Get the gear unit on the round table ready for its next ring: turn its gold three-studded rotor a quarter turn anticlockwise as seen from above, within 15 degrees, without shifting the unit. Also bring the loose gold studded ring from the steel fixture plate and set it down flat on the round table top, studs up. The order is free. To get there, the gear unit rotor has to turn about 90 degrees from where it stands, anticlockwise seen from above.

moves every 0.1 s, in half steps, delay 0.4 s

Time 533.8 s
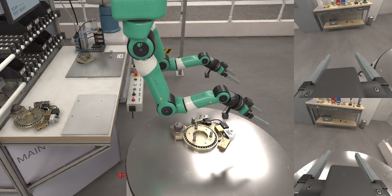C537 R628682451584554500499500400080e517661452 L629691551584554500500500400080e516662551

hold
R500494500 L500496500
R500482500e500482500 L500482500e500482500
R500464500e500464500 L500464500e500464500
R500446500e500448500 L500444500e500448500
R500436500e502444500 L500436500e502444500
R500438500e502446500 L500438500e502446500
R500444500e502448500 L500444500e502448500
R500450500e500450500 L500448500e500450500
R500452500e500450500 L500452500e500450500
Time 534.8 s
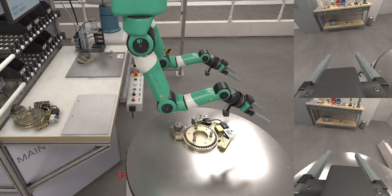C537 R628675451584554500500500400080e517654452 L629684551584554500500500400080e516655551

R500464500e496450499 L500464500e498450500
R500480500
L500494500
hold
hold
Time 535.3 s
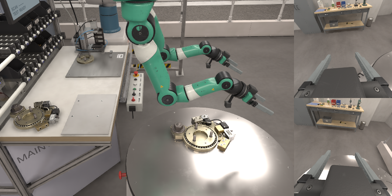C537 R628663451584554500500500400080e517643452 L629672551584554500500500400080e516644551

hold
hold
hold
B501500504
B502500510
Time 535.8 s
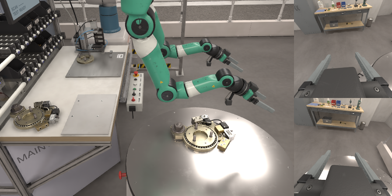C537 R628662451584554500500500400080e517641452 L629671551584554500500500400080e516642551

B503499517
B504499524
B505499531
B507499537
B508499543
B509499549
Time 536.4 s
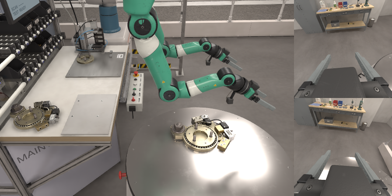C537 R630662455584554502503500400080e519641452 L628671555584554502503500400080e515642552

B510499555
B511499561
B511499566
B512499570
B513498574
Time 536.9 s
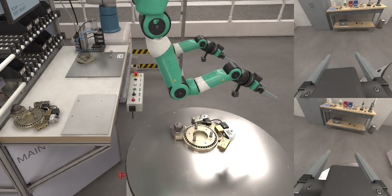C537 R640662478583554516519500402080e531641457 L621671576583554516519500402080e511642555

B514498578
B515498582
B515499585
B516499587
B516499589
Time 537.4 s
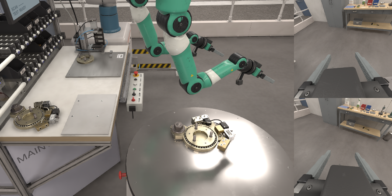C537 R648662515576554536543500410080e547641468 L605671605576554536543500410080e503642557

B516498591
B516498592
B517499593
B517499593
B517499592
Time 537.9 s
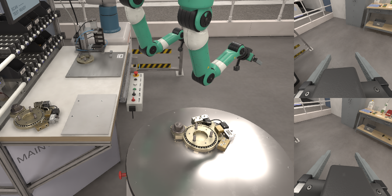C537 R645662561562554557568500427080e563641486 L577671635562554557568500427080e494642558

B516498591
B516498590
B515498588
B515499585
B515499582
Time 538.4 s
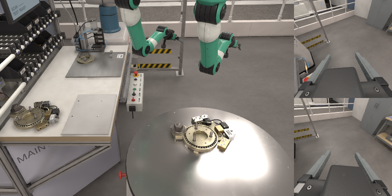C537 R626662607541554574588500452080e573641509 L538671654541554574588500452080e484642555

B514499579
B513498575
B513498570
B512499565
B511499561
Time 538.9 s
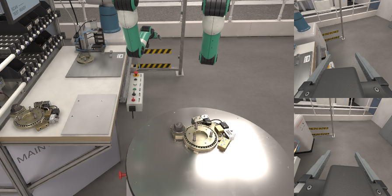C537 R597662641517554582598500480080e575641532 L499671661517554582598500480080e476642551

B510499556
B509499550
B508499544
B506499538
R500500500 B505499531
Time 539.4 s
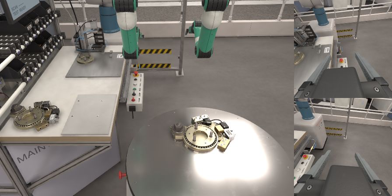C537 R569662660498554584600500502080e571641549 L469671658498554584600500502080e472642545

B504499524
B504499518
B502500511
hold
hold
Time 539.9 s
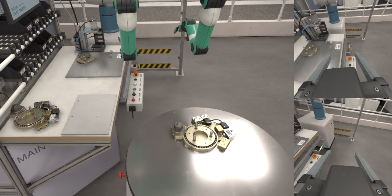C537 R552662668488554583599500515080e568641558 L453671654488554583599500515080e470642542

hold
hold
hold
B501500502
B503499506
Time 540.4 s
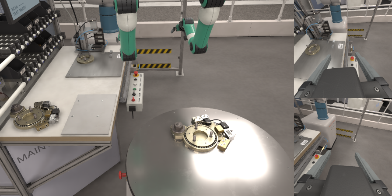C537 R549662669486554583599500517080e567641560 L450671653486554583599500517080e469642541

B507497513
B510495521
B514494528
B517494535
B521493541
B524491548
B527490554
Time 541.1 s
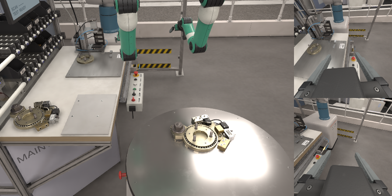C537 R544662673482554582598500521080e567641566 L446671653482554582598500521080e470642543

B530489560
B533488565
B535487569
B537487574
B539487578
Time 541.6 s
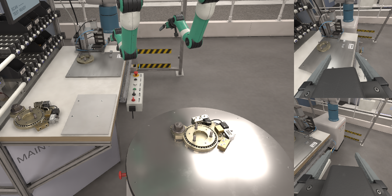C537 R522662687470554578593500536080e561641586 L429671651470554578593500536080e469642546

B542486582
B543486585
B545485587
B545485589
B546485591
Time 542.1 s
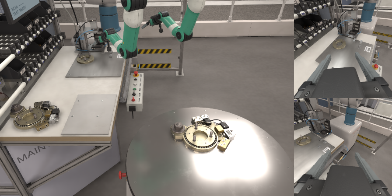C537 R483662701451554568581500558080e546641614 L402671642451554568581500558080e468642552

B546485592
B547485592
B547484592
B546485591
B545485590
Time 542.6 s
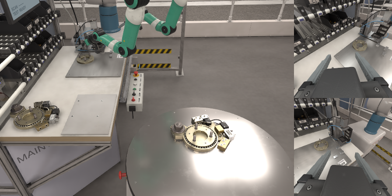C537 R434662704432554550559500580080e520641641 L375671624432554550559500580080e465642558

B544485588
B543485585
B542486582
B540487578
B538487575
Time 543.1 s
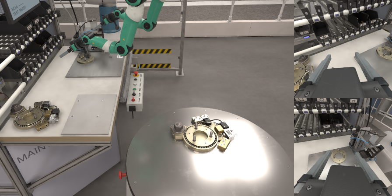C537 R384662692420554526531500595080e487641658 L353671597420554526531500595080e460642562

B535488570
B533488565
B530489560
B527490555
B524491549
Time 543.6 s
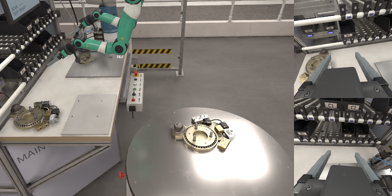C537 R346662669416554503504500600080e454641665 L342671569416554503504500600080e455642565

B521492542
B518493535
B514495528
B511496521
B507497514
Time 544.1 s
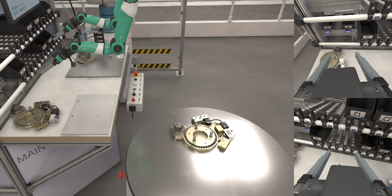C537 R324662646417554487484500599080e432641664 L340671548417554487484500599080e451642566

B504498508
hold
hold
hold
R502512512500504498484
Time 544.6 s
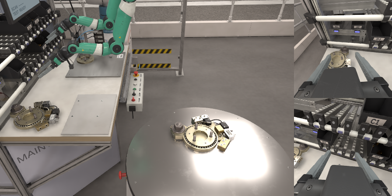C537 R316662636418554480476500597080e424641662 L339671539418554480476500597080e449642566

R502526527499510494500
R503540543498516490500
R506548550498518488500
R510554556498520488500
R513558561498522488500
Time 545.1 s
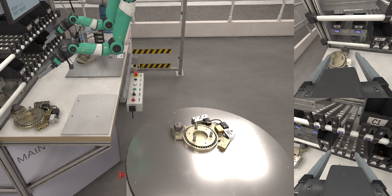C537 R316663637419555481478500598064e424641663 L340671539418554480476500597080e449642566

R516562565498524486500
R520564568498526486500
R523568570497526483500
R527568573497528483500
R531568576497528483500
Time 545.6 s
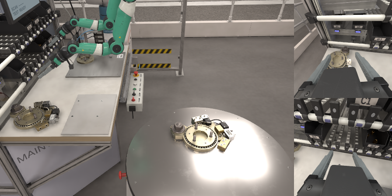C537 R317673648421561491491503600064e425642664 L340671539418554480476500597080e449642566

R535568574498530486500
R539568573498530486500
R544568572498530486500
R548564568498528486500
R550562567498528486500
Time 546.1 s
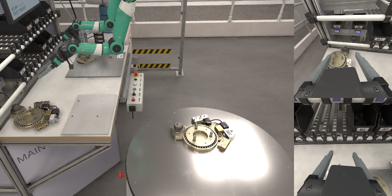C537 R323689665430571505514506599064e427643667 L340671539418554480476500597080e449642566

R551558563500528486500
R552558559500526486500
R552554555500526488500
R551550552500524490500
R546544546500522490500
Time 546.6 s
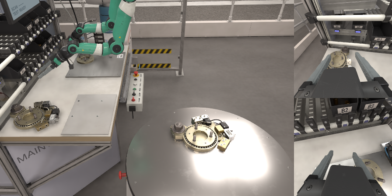C537 R333703680440578518535505594064e430643668 L340671539418554480476500597080e449642566

R542538541500520490500
R539534534499518492500
R536528528499516494500
R526518518501510496500
hold
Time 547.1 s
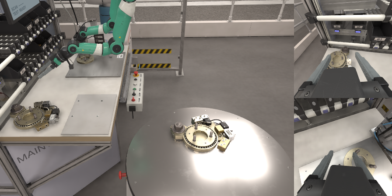C537 R343714690450582527550502586064e432644669 L340671539418554480476500597080e449642566

hold
hold
hold
R500508500498500498500
R500514500497500495500
